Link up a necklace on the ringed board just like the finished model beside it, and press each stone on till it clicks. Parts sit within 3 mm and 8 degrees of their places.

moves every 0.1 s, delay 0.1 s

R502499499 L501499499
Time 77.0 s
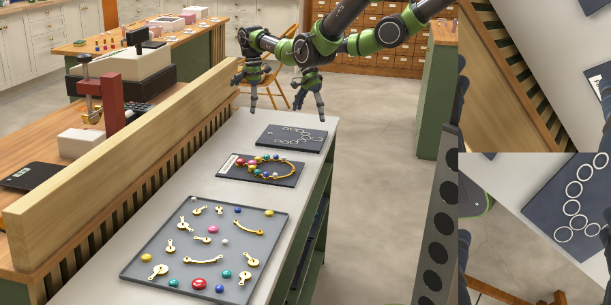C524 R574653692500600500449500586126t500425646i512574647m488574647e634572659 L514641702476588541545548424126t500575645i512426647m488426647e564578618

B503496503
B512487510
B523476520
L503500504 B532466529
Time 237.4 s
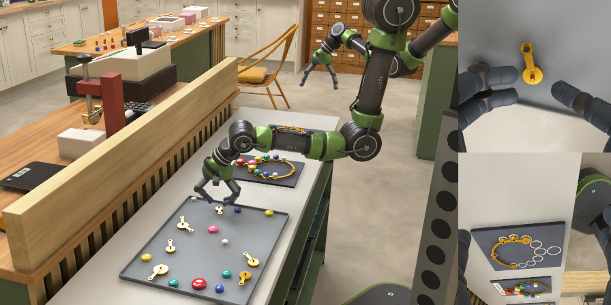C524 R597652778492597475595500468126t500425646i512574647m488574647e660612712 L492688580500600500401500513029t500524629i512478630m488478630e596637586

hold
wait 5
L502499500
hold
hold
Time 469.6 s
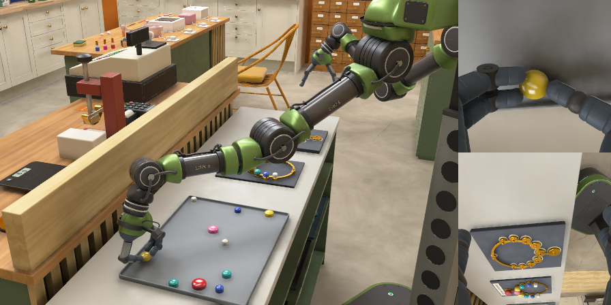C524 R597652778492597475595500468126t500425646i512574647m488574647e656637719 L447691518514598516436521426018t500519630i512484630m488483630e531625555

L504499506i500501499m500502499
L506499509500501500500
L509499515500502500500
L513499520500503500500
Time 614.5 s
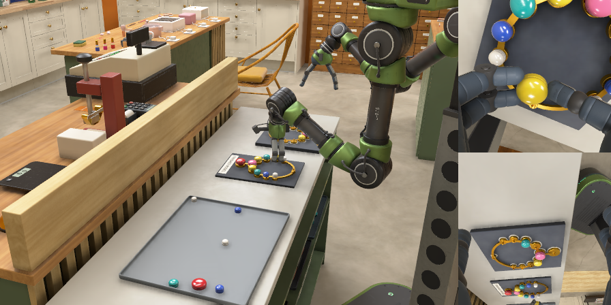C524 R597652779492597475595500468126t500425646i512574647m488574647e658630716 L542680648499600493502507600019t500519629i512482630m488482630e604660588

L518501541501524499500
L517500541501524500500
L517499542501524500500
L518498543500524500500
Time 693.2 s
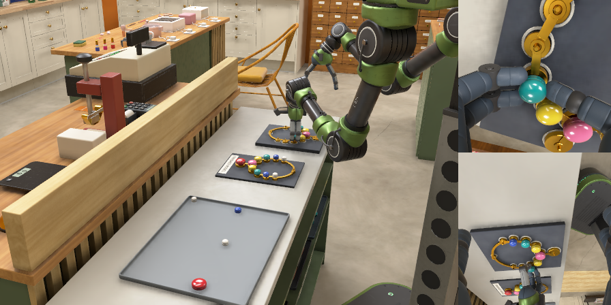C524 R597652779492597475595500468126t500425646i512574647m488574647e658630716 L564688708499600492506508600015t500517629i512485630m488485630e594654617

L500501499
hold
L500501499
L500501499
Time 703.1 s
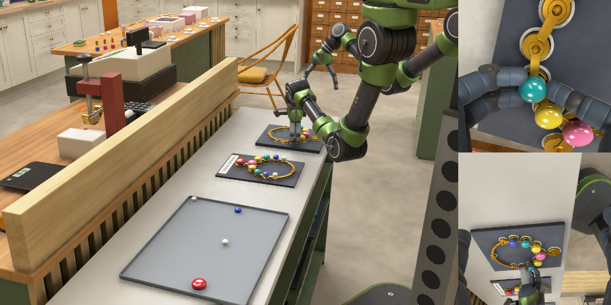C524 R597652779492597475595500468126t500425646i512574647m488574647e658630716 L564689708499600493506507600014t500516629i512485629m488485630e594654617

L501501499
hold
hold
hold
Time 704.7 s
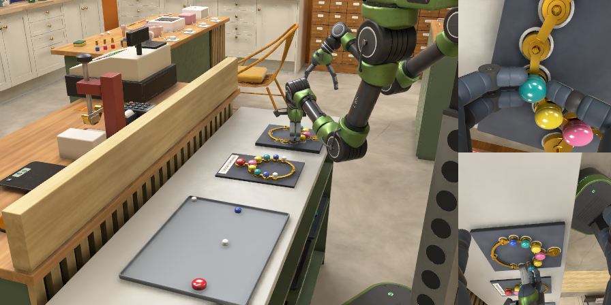C524 R597652779492597475595500468126t500425646i512574647m488574647e658630716 L564689708499600493506507600014t500516629i512485629m488485630e594654617

L500501498t500501501i500499500m500499500
Lt500502500i500498500m500498500
Lt500503500i500496500m500497500
Lt500503500m500497500
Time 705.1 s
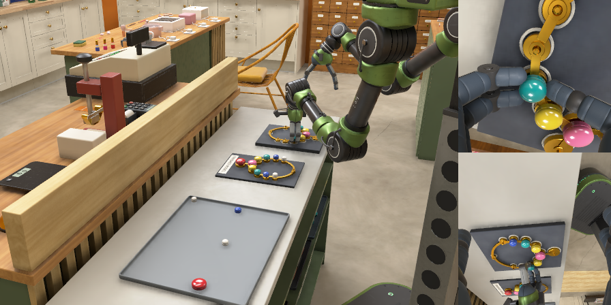C524 R597652779492597475595500468126t500425646i512574647m488574647e658630716 L564689708499600493506507600017t500518630i512484630m488484630e594655617

hold
hold
Lm500499500
Li500499501m500499500
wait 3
L500496499
L500493499
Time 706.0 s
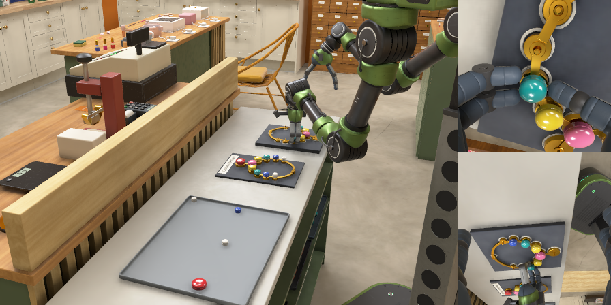C524 R597652779492597475595500468126t500425646i512574647m488574647e658630716 L564689708499600493506507600023t500521630i512480631m488480630e594655617

L501489499
L501487499t500504500i500496500m500496500
L501485500t500507500i500493500m500493500
L501484500
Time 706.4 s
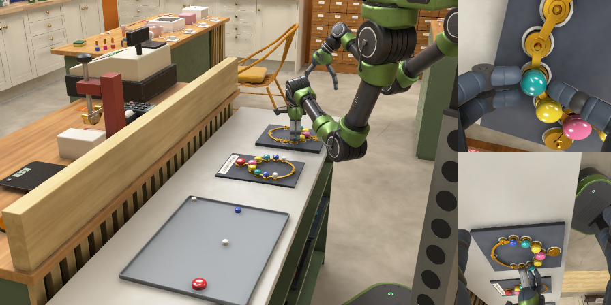C524 R597652779492597475595500468126t500425646i512574647m488574647e658630716 L564686708499600493506507600026t500522630i512479631m488479630e594654618

L500485499
L500487498
L500491498
hold
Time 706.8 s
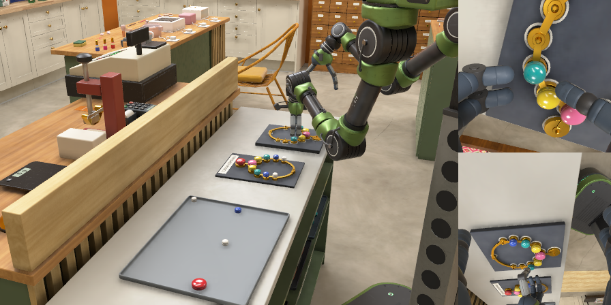C524 R597652779492597475595500468126t500425646i512574647m488574647e658630716 L564681708499600493506507600037t500528630i512474631m488473630e593654619

hold
hold
L500499497
L498499494
L495498485500498500500
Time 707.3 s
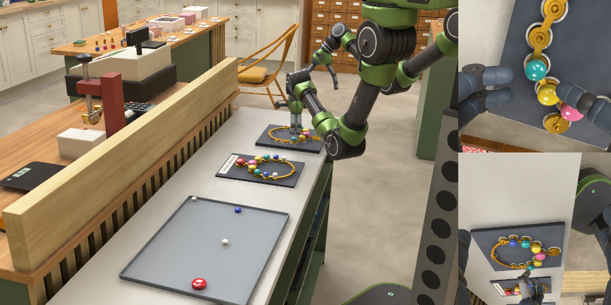C524 R597652779492597475595500468126t500425646i512574647m488574647e658630716 L564680708499600493506507600037t500528630i512474631m488473630e593654618

L491497476500496500500
L486495462500493500500
L482493451500491500500
L478493442500490500500
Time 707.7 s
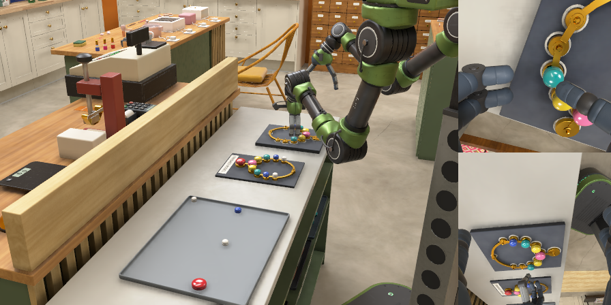C524 R597652779492597475595500468126t500425646i512574647m488574647e658630716 L560679699500600493500507600037t500528630i512474631m488473630e594656611

L476493438500490500500
L476495437500490500500
L476496437500490501500
L476497437500490501500
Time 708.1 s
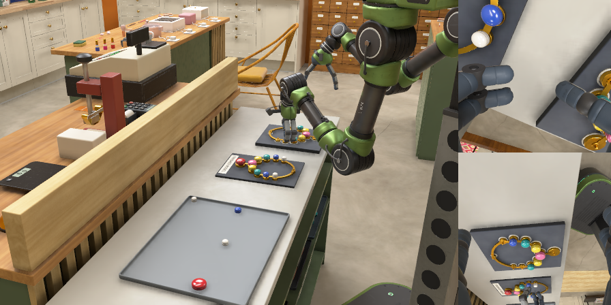C524 R597652778492597475595500468126t500425646i512574647m488574647e658630716 L552677678501600494488506599037t500528630i512474631m488473630e598659598

L476498437500490501500
L476499437499490500500
L476500437499490500500
L476500438499490500500
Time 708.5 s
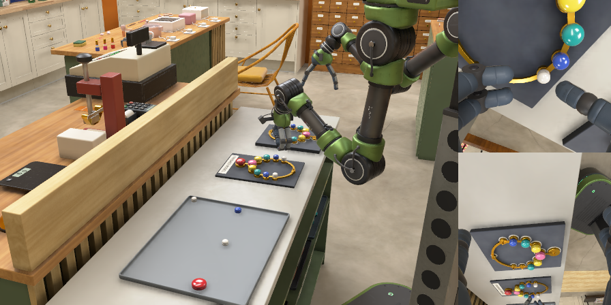C524 R597652778492597475595500468126t500425646i512574647m488574647e658630716 L543677654501600495475506597037t500528630i512474631m488473630e604660589

L476500437500490500500
L477500437500490500500
L477499438500490501500
L478500437499490501500
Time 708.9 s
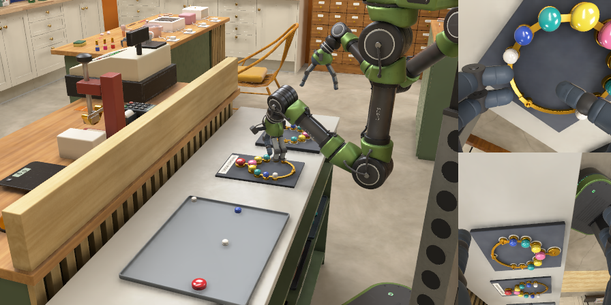C524 R597652779492597475595500468126t500425646i512574647m488574647e658630716 L536677635502600496465505593037t500528630i512474631m488473630e609660585

L478501436499489501500
L477502436499488500500
L477502438500488500500
L476501438499488500500
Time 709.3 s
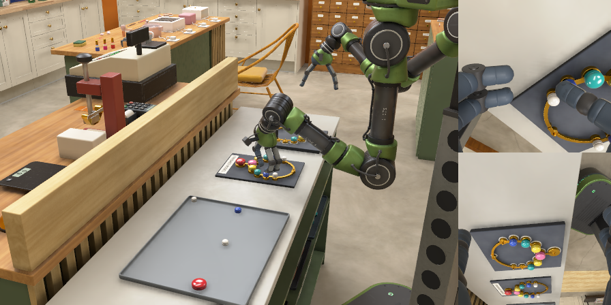C524 R597652779492597475595500468126t500425646i512574647m488574647e658630716 L528677613503600496453505588037t500528630i512474631m488473630e610660586

L476501438499487501500
L476501437499487501500
L476502436500486501500
L476501436500486500500
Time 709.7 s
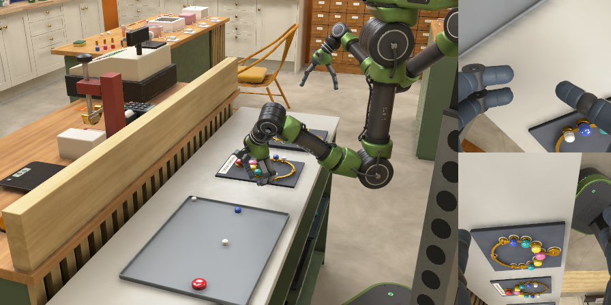C524 R597652779492597475595500468126t500425646i512574647m488574647e658630716 L520678592503600497440504580037t500528630i512474631m488473630e605660587

L476501437499486500500
L476501437499486500500
L476501436499486501500
L475500436499486501500
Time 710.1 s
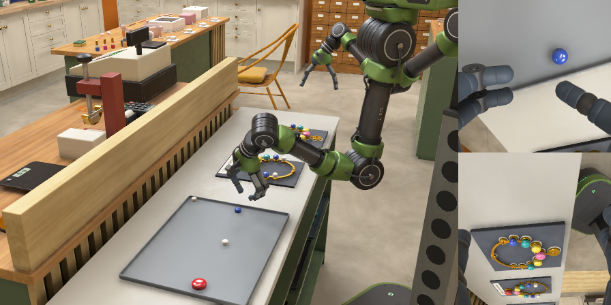C524 R597652778492597475595500468126t500425646i512574647m488574647e658630716 L512678570503600498427504568037t500528630i512474631m488473630e595659583

L475499437499486501500
L475499438499486500500
L477500438500487500500
L477501437500487501500
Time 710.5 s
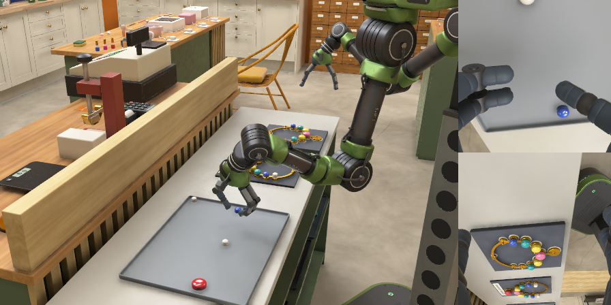C524 R597652778492597475595500468126t500425646i512574647m488574647e658630716 L503678549503600499417504555037t500528630i512474631m488473630e584657575

L478502437499488501500
L478503436499488501500
L478505436499490501500
L479508437500491501500
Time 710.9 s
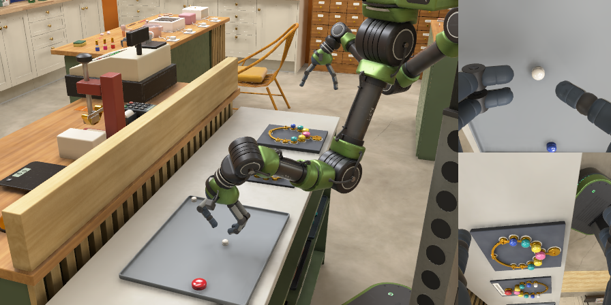C524 R597652778492597475595500468126t500425646i512574647m488574647e658630716 L495679527503600499409503542037t500528630i512474631m488473630e575652564

L480510440499493501500
L480512442499494501500
L480512445499496501500
L482509453500497501500
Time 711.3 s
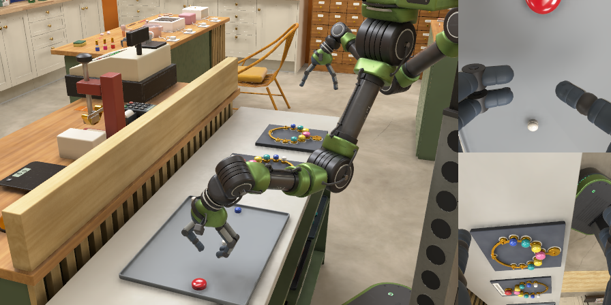C524 R597652778492597475595500468126t500425646i512574647m488574647e658630716 L487684503503600500406503534037t500528630i512474631m488473630e566644553

L486507463499498501500
L491504476
L496502487499499501500
L499500495
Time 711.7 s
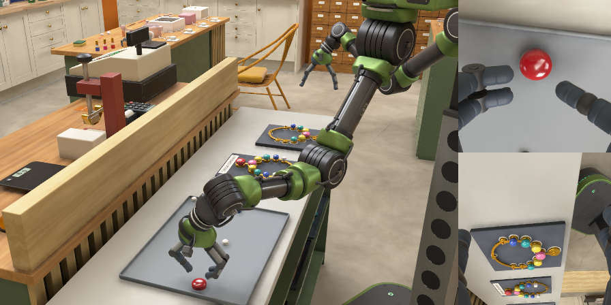C524 R597652778492597475595500468126t500425646i512574647m488574647e658630716 L483686493503600499405503532037t500528630i512474631m488473630e561638546

hold
hold
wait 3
L502499501
hold
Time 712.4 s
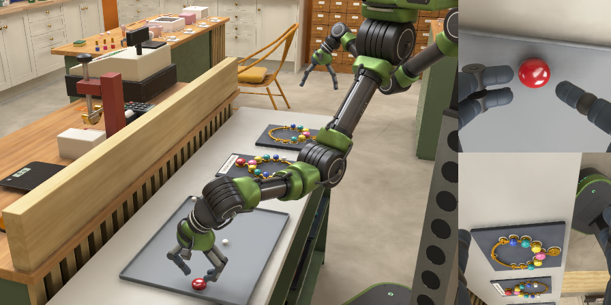C524 R597652778492597475595500468126t500425646i512574647m488574647e658630716 L483686493502600499405502532037t500528630i512474631m488473630e561638546

L502499501
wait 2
L501500500
L501501501
L501504501
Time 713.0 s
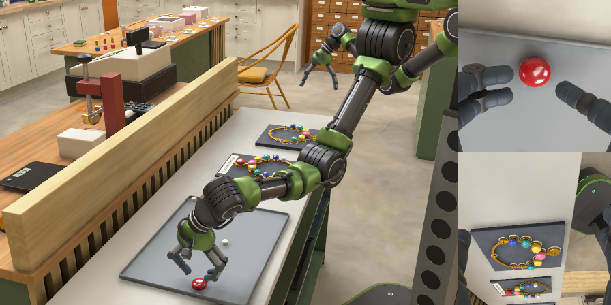C524 R597652778492597475595500468126t500425646i512574647m488574647e658630716 L483687493502600499405502532037t500528630i512474631m488473630e562638546

L501505500
L501507499
L501506498
L501507499
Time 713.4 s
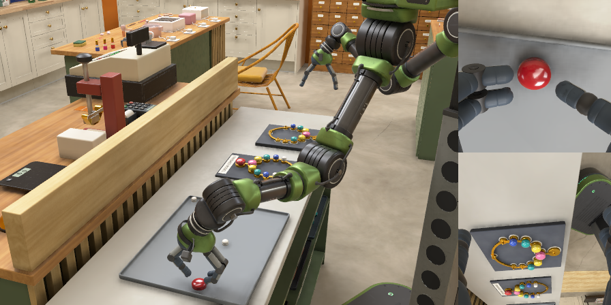C524 R597652778492597475595500468126t500425646i512574647m488574647e658630716 L483689493502600499405502532037t500528630i512474631m488473630e562638546

L501506499
L501506500
L502506500
L502505500
